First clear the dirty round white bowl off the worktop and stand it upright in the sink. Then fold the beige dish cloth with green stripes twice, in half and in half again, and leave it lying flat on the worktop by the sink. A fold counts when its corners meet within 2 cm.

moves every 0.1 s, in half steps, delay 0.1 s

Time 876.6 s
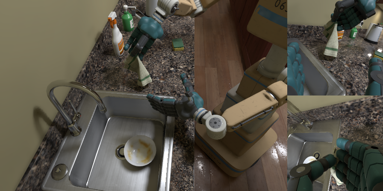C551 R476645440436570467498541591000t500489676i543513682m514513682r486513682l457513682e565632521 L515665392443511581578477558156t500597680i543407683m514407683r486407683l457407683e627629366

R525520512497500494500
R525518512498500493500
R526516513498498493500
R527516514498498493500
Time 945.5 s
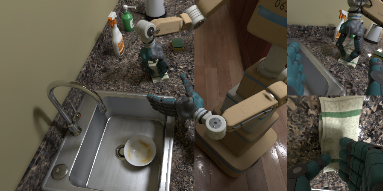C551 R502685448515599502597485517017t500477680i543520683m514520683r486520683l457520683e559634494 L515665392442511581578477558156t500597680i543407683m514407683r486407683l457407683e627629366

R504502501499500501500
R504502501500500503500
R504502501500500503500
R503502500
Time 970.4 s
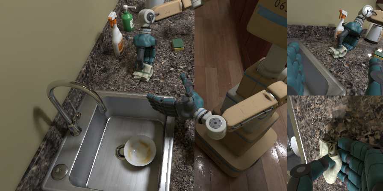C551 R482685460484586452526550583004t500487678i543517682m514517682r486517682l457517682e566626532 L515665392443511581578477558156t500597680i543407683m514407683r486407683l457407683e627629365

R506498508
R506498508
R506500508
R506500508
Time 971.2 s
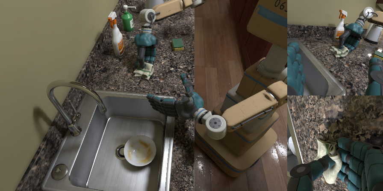C551 R483686464484586452526550583004t500487678i543517682m514517682r486517682l457517682e568625535 L515665392443511581578477558156t500597680i543407683m514407683r486407683l457407683e627629365

R507502507
hold
hold
hold
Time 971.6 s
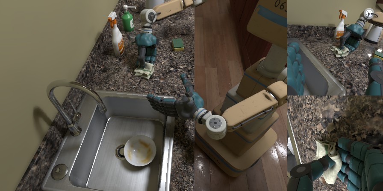C551 R484687465484586452526550583004t500487678i543517682m514517682r486517682l457517682e569625536 L515665392443511581578477558156t500597680i543407683m514407683r486407683l457407683e627628365

R503494497t500512494
R500490494t500503498i500498499m500498499r500498499l500498499
R500488492501500499500t500488502i500507501m500507501r500507501l500507501
R502490491504500498500t500490502i500503501m500503501r500503501l500503501
R501490490507500498500t500483503i500507501m500508501r500508501l500507501
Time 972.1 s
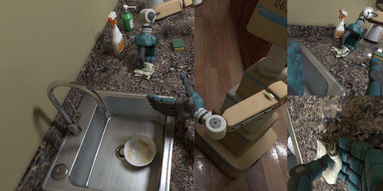C551 R484686464485587453526549583014t500481679i543521683m514521683r486521683l457521683e567625534 L515665392442511581578477558156t500597680i543407683m514407683r486407683l457407683e627628365

R501490490511500497500t500488502i500502500m500503500r500503500l500502500
R501492493518502495500t500489501i500507500m500507500r500507500l500507500
R500494494522502493500t500497500i500502500m500502500r500502500l500502500
R501496496524500492500t500494500i500507500m500507500r500507500l500507500
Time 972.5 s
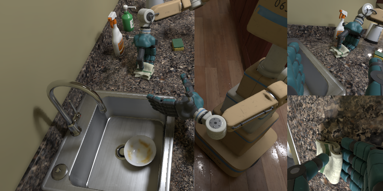C551 R483685463488592462528540587029t500470680i543526683m514526683r486526683l457526683e565626530 L515665392442511581578477558156t500597680i543407683m514407683r486407683l457407683e627629365

R500496497525498493500t500498500i500503500m500503500r500503500l500503500
R500492497528500493500t500492500i500508500m500508500r500508500l500508500
R497488497528500493500t500497500i500502500m500502500r500502500l500502500
R495482493525500493500t500493500i500506500m500506500r500506500l500506500
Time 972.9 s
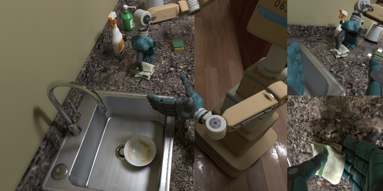C551 R482685462494598483530518594041t500465681i543532684m514532684r486532684l457532684e558628516 L515665392442511581578477558156t500597680i543407683m514407683r486407683l457407683e627629365

R493478490524500492500t500497500i500502500m500502500r500502500l500502500
R488476489522500493500t500493500i500507500m500507500r500507500l500507500
R485476486518500495500t500498500i500502500m500502500r500502500l500502500
R488480486511500497500t500493500i500506500m500506500r500506500l500506500
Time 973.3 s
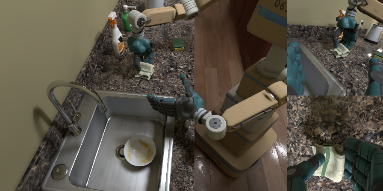C551 R479681460499600498530502595051t500461681i543537684m514537684r486537684l457537684e552626503 L515665391442511581578477558156t500597680i543407683m514407683r486407683l457407683e627629365

R491482489t500489500i500510500m500510500r500510500l500510500
R498490496t500484500i500515500m500515500r500515500l500515500
Rt500481500i500518500m500518500r500518500l500518500
Rt500479500i500519500m500519500r500519500l500519500
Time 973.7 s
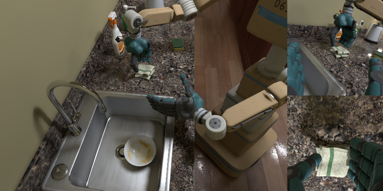C551 R478679459500600500530500595071t500451681i543548684m514548684r486548684l457548684e550625500 L515665391442511581578477558156t500597680i543407683m514407683r486407683l457407683e627629366

Rt500482500i500515500m500515500r500515500l500515500
hold
hold
R504492496500504500500t500498500i500501500m500501500r500501500l500501500
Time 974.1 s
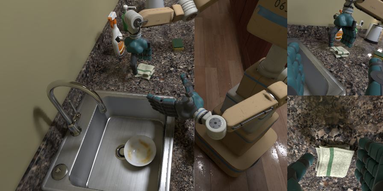C551 R478679459500600500530500595106t500433681i543565684m514565684r486565684l457565684e550625500 L515665392442511581578477558156t500597680i543407683m514407683r486407683l457407683e627629366

R505490494500510500500t500501500i500498500m500498500r500498500l500498500
R508490491501518499500t500499500i500501500m500501500r500501500l500501500
R511490488501522499500i500501500m500501500r500501500l500501500
R511488485503526500500t500503500i500496500m500496500r500496500l500496500
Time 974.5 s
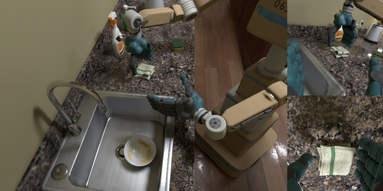C551 R479678457501600501541499591108t500432681i543565684m514565684r486565684l457565684e550625498 L515665392443511581578477558156t500597680i543407683m514407683r486407683l457407683e627629366

R512486484504530498500t500506500i500493500m500493500r500493500l500493500
R512488484503532497500t500510500i500489500m500489500r500489500l500489500
R511490483503532497500t500510500i500489500m500489500r500489500l500489500
R511490485503532497500t500510500i500491500m500491500r500491500l500491500
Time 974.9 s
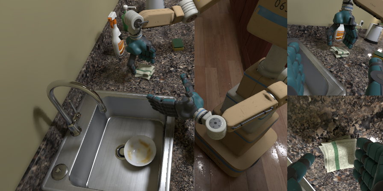C551 R480677454502600502559497580094t500438681i543557684m514557684r486557684l457557684e550625495 L515665391442511581578477558156t500597680i543407683m514407683r486407683l457407683e627629366

R511488485503532497500t500510500
R509490487503532497500t500510500i500495500m500495500r500495500l500495500
R508492488503532497500t500505500i500495500m500495500r500495500l500495500
R507494490503532497500t500504500i500495500m500495500r500495500l500495500
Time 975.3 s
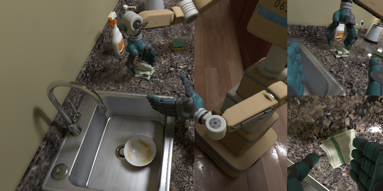C551 R481676451506600503577493563076t500447681i543550684m514550684r486550684l457550684e549624492 L515665392442511581578477558156t500597680i543407683m514407683r486407683l457407683e627629366

R505494491504530498500t500507500i500493500m500493500r500493500l500493500
R502494491503530497500t500510500
R502496491503532497500t500512500i500493500m500493500r500493500l500493500
R503496494501532496500t500505500i500494500m500494500r500494500l500494500
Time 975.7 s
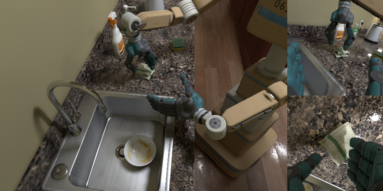C551 R482675449509600504590490543063t500454681i543543684m514543684r486543684l457543684e548623488 L515665391442511581578477558156t500597680i543407683m514407683r486407683l457407683e627629366

R503496494500530494500t500506500i500494500m500494500r500494500l500494500
R500498494500530494500t500506499i500494499m500494499r500494499l500494499
R498502493501532493500t500506499i500494499m500494499r500494499l500494499
R497504492501532493500t500506500i500494500m500494500r500494500l500494500
